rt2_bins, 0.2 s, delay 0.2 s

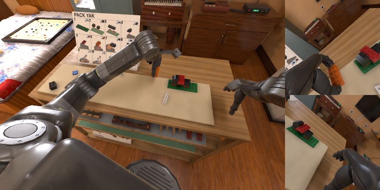R 501 -138 111, 0 0 -100, 97 24 0, 96, tips 15 -12 123, 21 106 124, 4 106 125, -13 107 122, -28 104 102. L 534 209 110, -1 0 -100, -98 -19 1, 58, tips 15 -10 125, 24 -83 125, 6 -82 125, -10 -42 56, -22 -42 51. Base. Head 28 50. Camera 97 36 533, 51 30 -81, 47 -88 -4

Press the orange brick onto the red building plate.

0 128 128 128 128 128 128 0 128 128 128 128 128 128 128 128 128 128 128 128 128 128 128 138 95 132 128 128 129 141 128 128 128 128 128 128 128 128 128 128 128 128 128 128 128 128 128 128 128 128
